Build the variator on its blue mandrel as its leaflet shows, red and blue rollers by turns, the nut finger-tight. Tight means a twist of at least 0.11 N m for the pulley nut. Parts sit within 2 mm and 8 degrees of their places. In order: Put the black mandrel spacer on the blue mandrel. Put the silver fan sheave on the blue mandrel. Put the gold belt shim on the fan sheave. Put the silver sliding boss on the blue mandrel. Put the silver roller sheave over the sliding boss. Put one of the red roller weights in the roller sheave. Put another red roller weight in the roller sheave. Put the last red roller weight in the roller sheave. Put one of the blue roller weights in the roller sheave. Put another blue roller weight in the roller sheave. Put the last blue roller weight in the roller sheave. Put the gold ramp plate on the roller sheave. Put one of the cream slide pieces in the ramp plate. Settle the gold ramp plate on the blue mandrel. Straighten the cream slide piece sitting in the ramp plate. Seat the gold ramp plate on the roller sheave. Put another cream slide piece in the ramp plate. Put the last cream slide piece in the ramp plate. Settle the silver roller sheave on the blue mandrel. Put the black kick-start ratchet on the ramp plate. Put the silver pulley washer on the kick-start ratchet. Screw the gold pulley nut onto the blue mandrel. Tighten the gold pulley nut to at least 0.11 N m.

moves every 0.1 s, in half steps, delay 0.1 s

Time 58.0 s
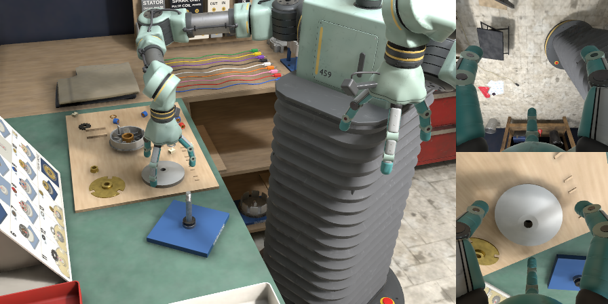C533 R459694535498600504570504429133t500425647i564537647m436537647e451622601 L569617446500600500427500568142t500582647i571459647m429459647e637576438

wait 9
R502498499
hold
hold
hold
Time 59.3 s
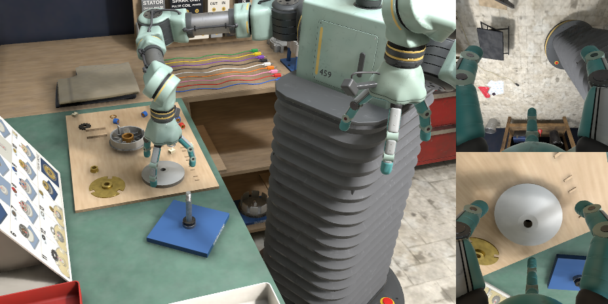C533 R459694535498600504570504429133t500425647i564537646m436537647e451622601 L569617446500600500427500568142t500582647i571459647m429459647e637576438

R502488501501502502500
R502478501502506501500
R500474500505520503500
R500478500507536504500
R499486498508548508500
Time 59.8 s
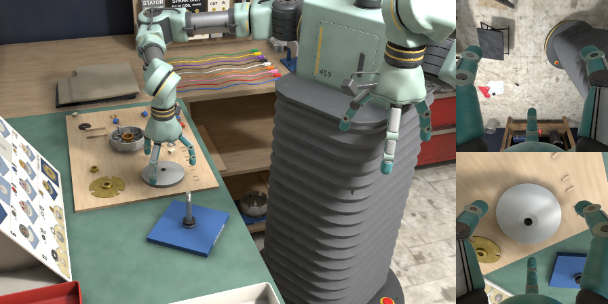C533 R459691535497600506565506424133t500425647i564537646m436537647e450621600 L569617446500600500427500568142t500582647i571459647m429459647e637576438

R499494498511550510500
R499498498508538506500
R500498500505524505500
hold
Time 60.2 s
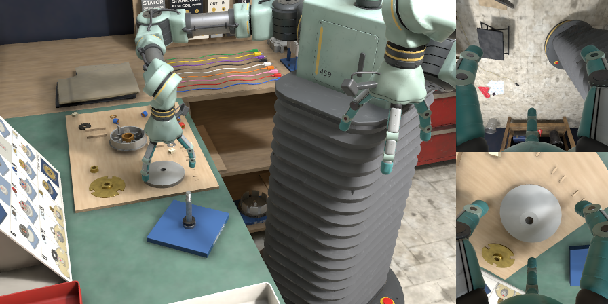C533 R459690534495599512543513411133t500425647i564537646m436537647e450621596 L569617445500600500427500568142t500582647i571459647m429459647e637576438

hold
hold
R502498501
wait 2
R501500504496504499500
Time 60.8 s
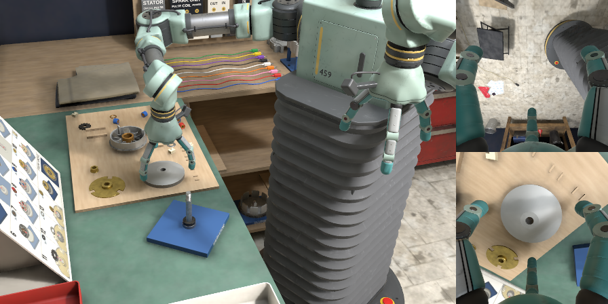C533 R459690534495599513541514410133t500425647i564537646m436537647e450621595 L569617446500600500427500568142t500582647i571459647m429459647e637576438

R500504506493510498500
R497510513487520497500
R496518516485526498500
R495526514485524500500
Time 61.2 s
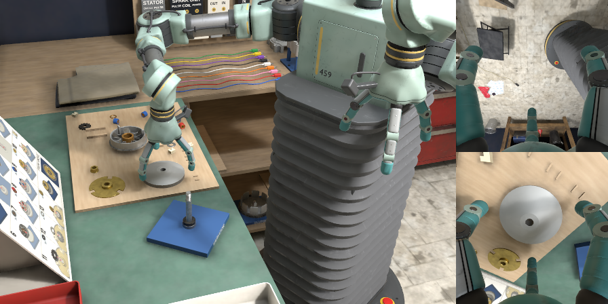C533 R458692535497600508532508406133t500425647i564537646m436537647e451624600 L569617445500600500427500568142t500582647i571459647m429459647e637576438

R496530509491516498500
R500530506496508499500
R501526502
R502520501
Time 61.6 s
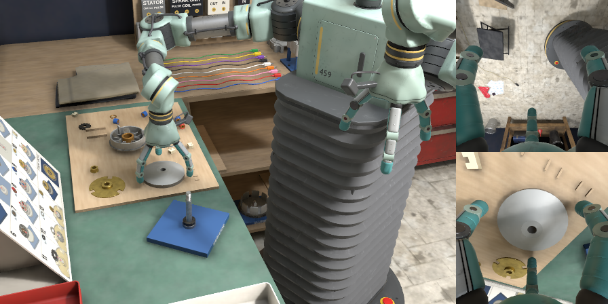C533 R458697537498600504525504403133t500425647i564537646m436537647e452628603 L569617446500600500427500568142t500582647i571459647m429459647e637576438

hold
R501504502
hold
Rt500505500i496498500m503498500
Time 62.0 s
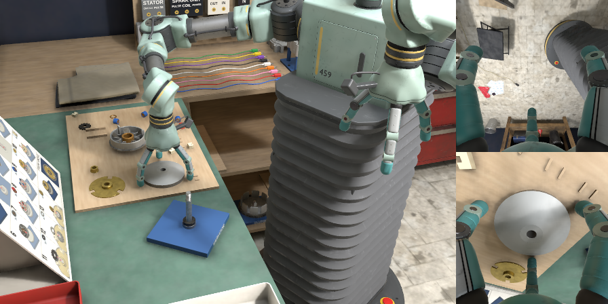C533 R458699537498600504525504403133t500425647i564537646m436537647e452628603 L569617446500600500427500568142t500582647i571459647m429459647e637576438

Rt500506500i495497500m504498500
Rm504498500
Rt500503500i496498500m504498500
Ri495497500m504498500
Rt500502500m504498500
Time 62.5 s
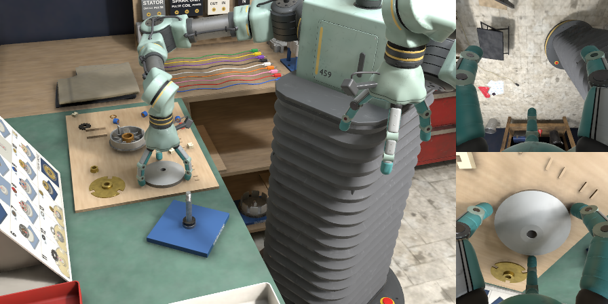C533 R458699537498600504525504403119t500432647i558533646m441534647e452628603 L569617446500600500427500568142t500582647i571459647m429459647e637576438

Rt500503500i495497500m504498500
Rt500503500i495497500m504498500
Rt500503500i499500500m504497500
Rt500503500m499500500
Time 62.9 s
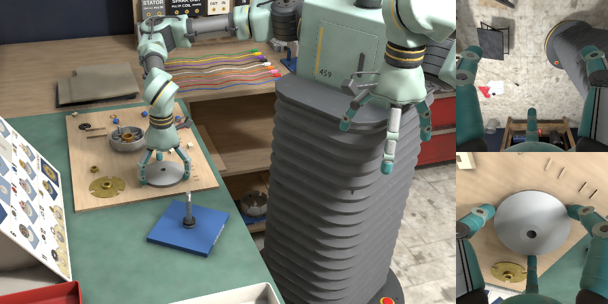C533 R458699536498600504525504403112t500435647i555531646m444532647e452629603 L569617446500600500427500568142t500582647i571459647m429459647e637576438

Rt500504500m499500500
R502498501t500503501i494497501m505497501
Rt500512501i481489501m518490501
Rt500521500i470482498m530483498
Rt500524499i467481496m533482496
hold
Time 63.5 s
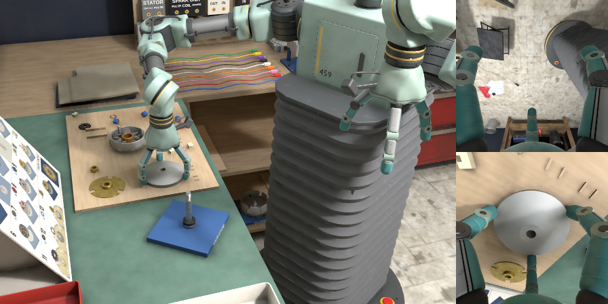C533 R458699536498600504525504403106t500440647i553530647m446530647e452628603 L569617446500600500427500568142t500582647i571459647m429459647e637576438

Rm532484496
hold
Ri469484496m528486497
Rt500518497i470485493m529486493
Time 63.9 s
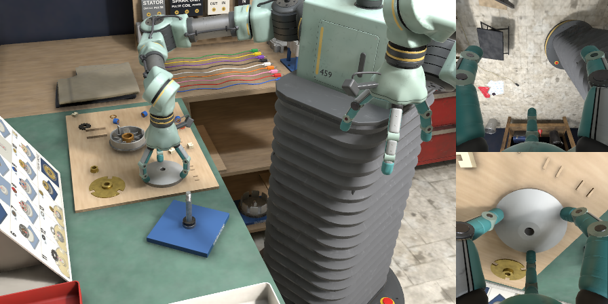C533 R458698536498600504526505403089t500449647i547525647m453525647e452628602 L570617445500600500427500568142t500582647i571459647m429459647e637576438

hold
R500506506
R500502508
R500492508
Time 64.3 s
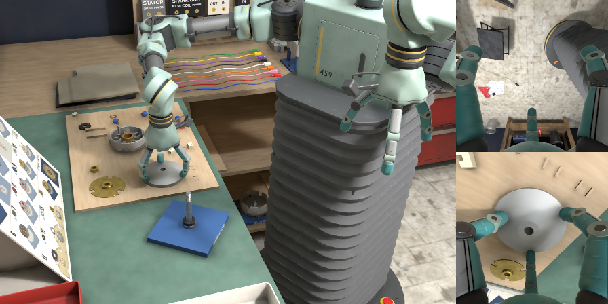C533 R458697536498600505526506403085t500454645i547524647m453524647e452628602 L569617445500600500427500568142t500582647i571459647m429459647e637576438

R500478508
R500470508m529486494
R500470508t500504500
R502476506
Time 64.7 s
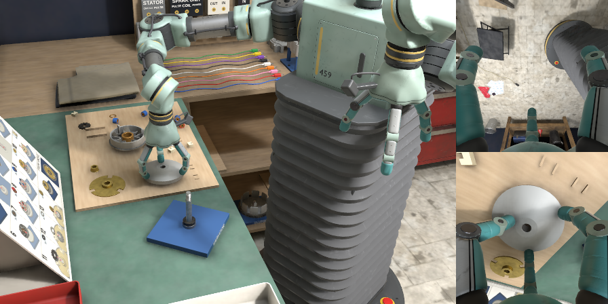C533 R458695536498600504526505403074t500466644i547521647m454518646e451626603 L569617445500600500427500568142t500582647i571459647m429459647e637576438

R501486504t500499501
R502498501
Rt500514496i483491489m518492490
Rt500516493i489493487m513494487
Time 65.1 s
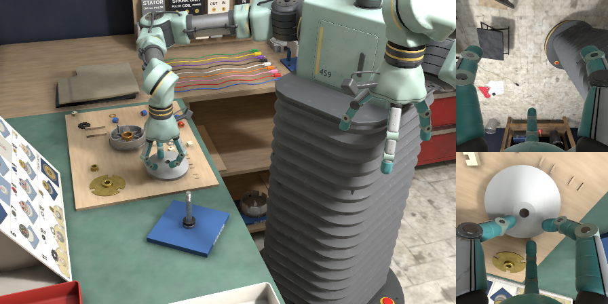C533 R458693537498600504525504403036t500465645i518511640m480511641e451626604 L569617446500600500427500568142t500582647i571459647m429459647e637576438

Rt500519485i485491480m516491478
Rt500513481i491495487m509495485
Rt500507487i495498494m504498493
Rt500500497i501503504m498503503
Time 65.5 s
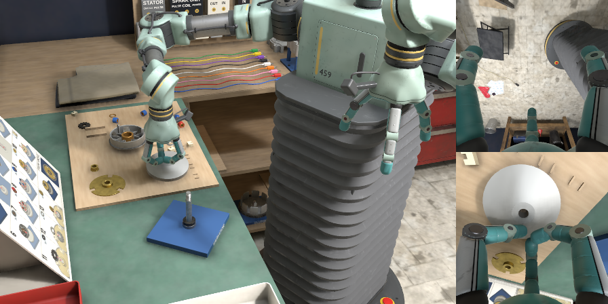C533 R458693536498600504525504403002t500488628i507502624m493502624e451626604 L569617446500600500427500568142t500582647i571459647m429459647e637576438

Rt500479515i523515520m478515519
Rt500450522i546528524m455528523
Rt500444517i555532517m450529517
Rt500458506m464521505
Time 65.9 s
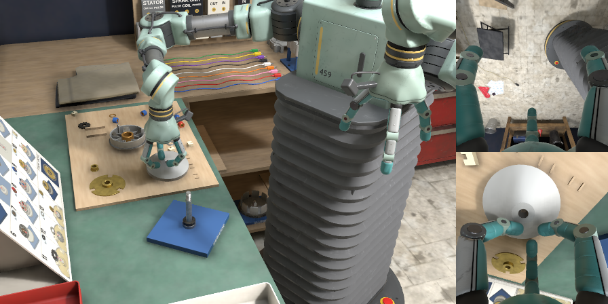C533 R458693536498600504525504403065t500457645i534520646m466520646e451626604 L569617446500600500427500568142t500582647i571459647m429459647e637576438

Rt500478499m478513499
Rt500492499
hold
hold
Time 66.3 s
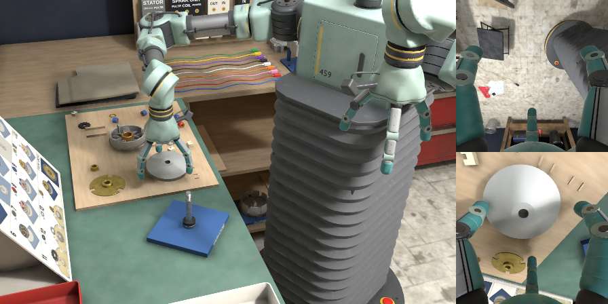C533 R458693536498600504525504403133t500425647i564537647m436537647e451626604 L569617446500600500427500568142t500582647i571459647m429459647e637576438

hold
hold
hold
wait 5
R501486502
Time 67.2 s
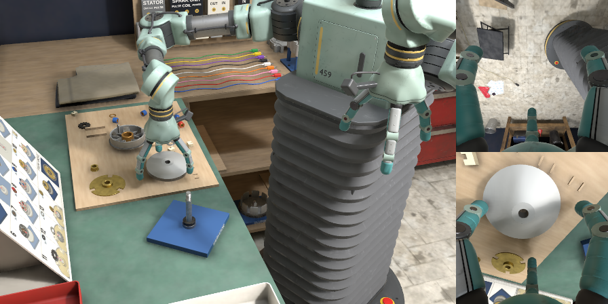C533 R458693536498600504525504403134t500425647i564537647m435538647e451626604 L569617446500600500427500568142t500582647i571459647m429459647e637576438

R501472504498496501500
R503458512494480502500
R506456523488462501500
R510466539481436505500
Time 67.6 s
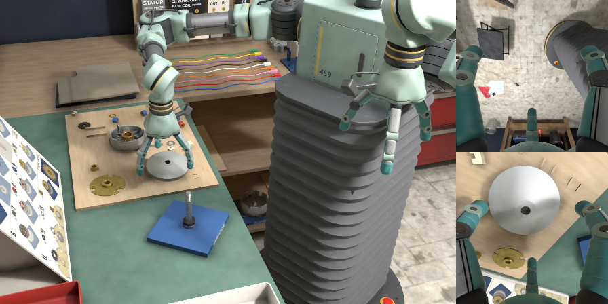C533 R458688538497600501534502406134t500425647i564537647m435538647e451623607 L569617445500600500427500568142t500582647i571459647m429459647e637576438

R514482552475416509500
R514498554476412511500
R513506548478422512500
R508508531486448508500
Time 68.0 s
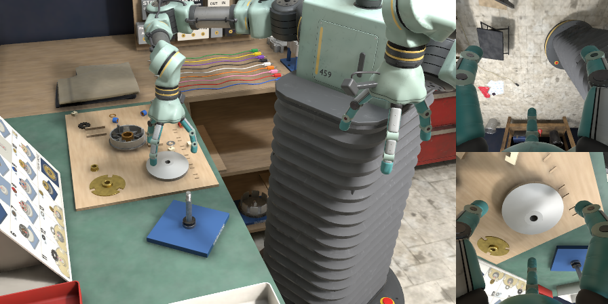C533 R460687545495599485574494433134t500425647i564537647m435538647e455621624 L569617446500600500427500568142t500582647i571459647m429459647e637576438

R507508517491470505500
hold
R503502503
hold
